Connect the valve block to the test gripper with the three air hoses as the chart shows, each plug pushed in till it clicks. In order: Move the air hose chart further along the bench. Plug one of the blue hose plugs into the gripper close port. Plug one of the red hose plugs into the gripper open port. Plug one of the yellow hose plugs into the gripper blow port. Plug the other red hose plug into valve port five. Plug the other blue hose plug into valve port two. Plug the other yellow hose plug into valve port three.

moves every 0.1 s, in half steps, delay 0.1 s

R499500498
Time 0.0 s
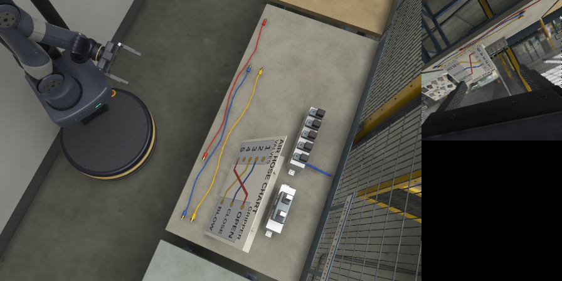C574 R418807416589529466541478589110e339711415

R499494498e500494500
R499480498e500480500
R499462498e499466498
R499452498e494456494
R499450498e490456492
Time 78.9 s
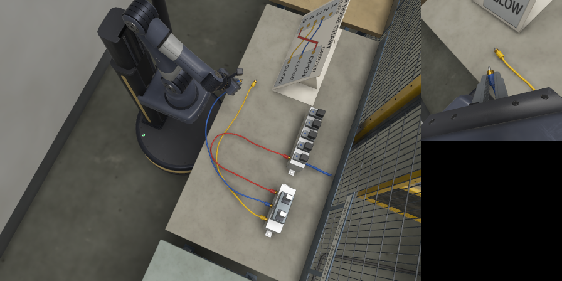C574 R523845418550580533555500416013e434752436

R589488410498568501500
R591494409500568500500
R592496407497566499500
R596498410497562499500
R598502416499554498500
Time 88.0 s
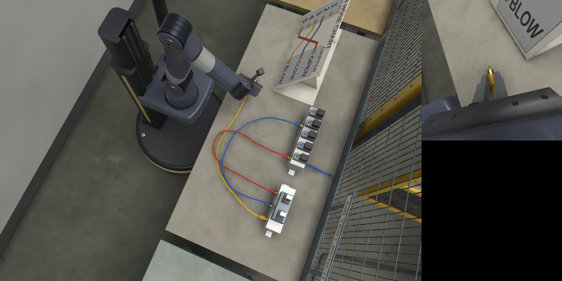C574 R540853423534580549581501442013e462749420

R521456433501554497500
R524474417502560499500
R525486411500562500500
R525494411500562500500
R523496412499562498500
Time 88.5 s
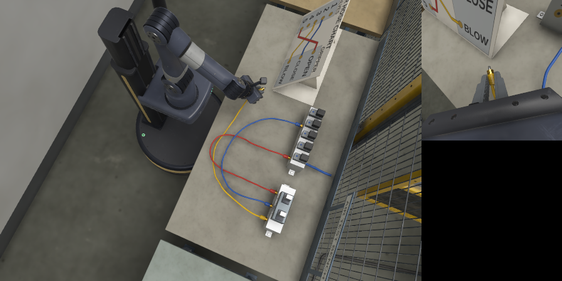C574 R546842403556579525540501408013e452749424

R527498410497562499500
R532498407498562501500
R543500402500562500500
R553502402499560498500
R560506417497546499500
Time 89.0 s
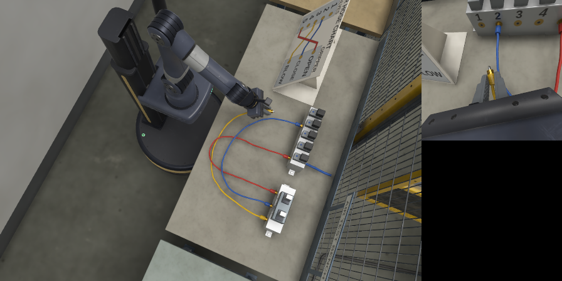C574 R554841381561579494489501401013e457749421

R561510436497532499500
R549510455499520498500
R534506472500512500500
R516502487500506500500
hold
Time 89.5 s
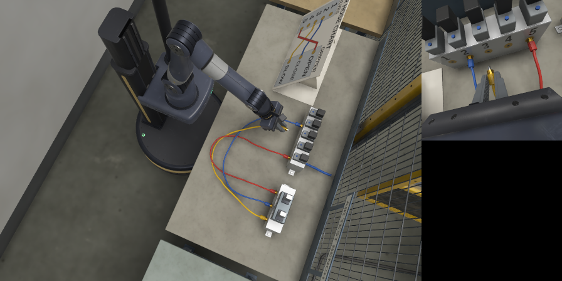C574 R568843365557579477461501408013e472751413

hold
hold
hold
R507510496
R514520493499500503500
R519524489
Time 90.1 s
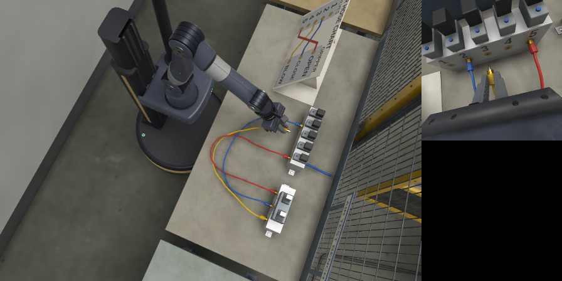C574 R569845364557579477461500408013e473751412

R522522490
R521514491501502502500
R518504491
R514498493500500500500
R514498493
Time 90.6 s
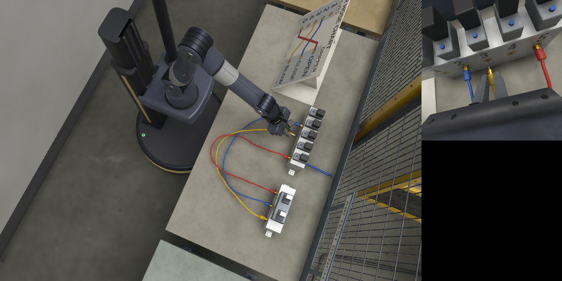C574 R575849361555580476461500408013e481754408

R513498494
R511500495
R511498495
R514498496
R516500494
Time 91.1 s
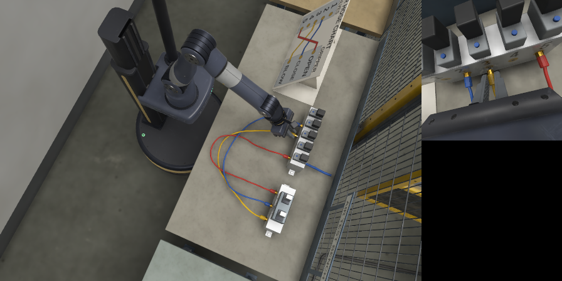C574 R578849360554580476460500408013e483755407

R519500492
R521500491
R521500491
R516500494
hold
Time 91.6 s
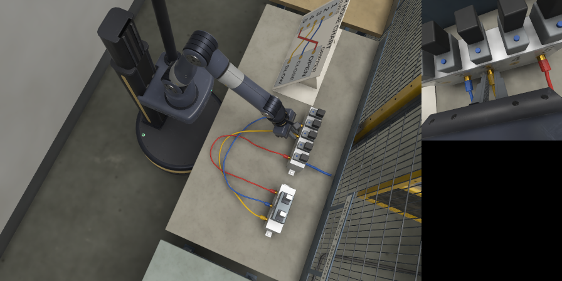C574 R579849360554581477461500408013e485755407

hold
R508498497
R503498501
R498498501
R497498502
R497498502
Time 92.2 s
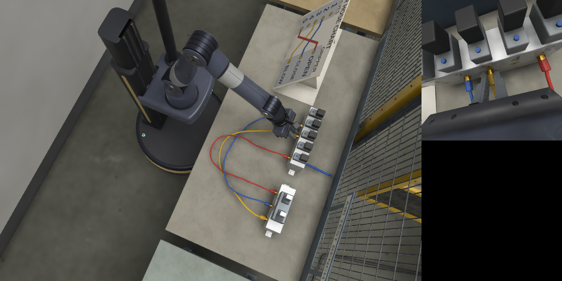C574 R579849360555580476461500408013e484755407

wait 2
R500498500
R504498499500500500510
R504498499500500500509
hold
R499500498
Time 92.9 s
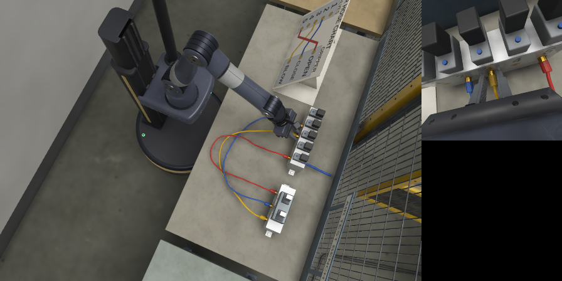C574 R580849360555580476461500408022e485755407

R497496499
R492484503
R484468506
R472450512
R461434517500500500537
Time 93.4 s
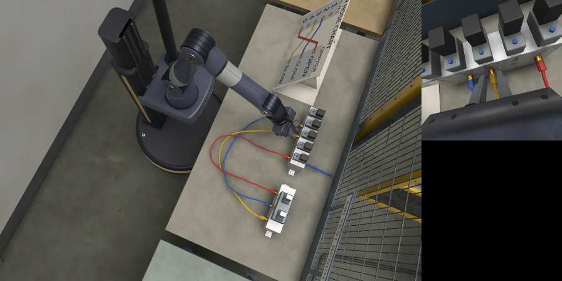C574 R577842361555580476461500408022e479753409

R448426523501500502500
R436422526503500505500
R426424530502500506500
R427428532502500506500
R432434528503500505500
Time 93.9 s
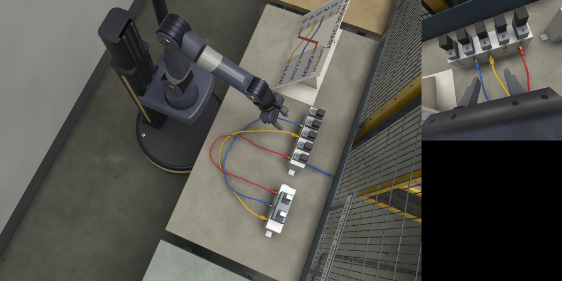C574 R560822368553582477461500408059e458749421

R439440524503500505500
R454456518
R470470513501500504500
R484484506
hold
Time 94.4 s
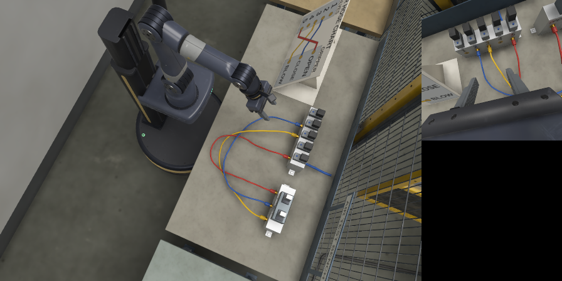C574 R549812373550584478461499408059e448749427

hold
hold
hold
hold
hold
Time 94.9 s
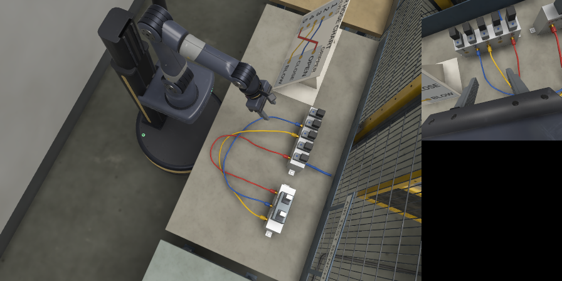C574 R549812373550584478461499408059e447749427

hold
hold
hold
hold
hold
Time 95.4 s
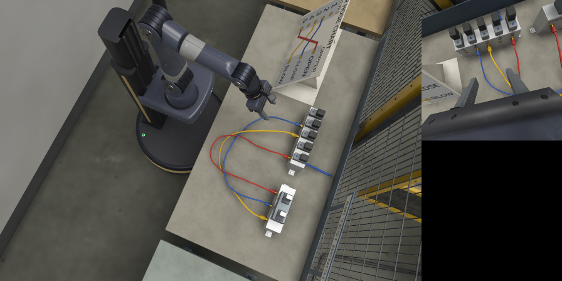C574 R549812373550584478461499408059e447749427

done
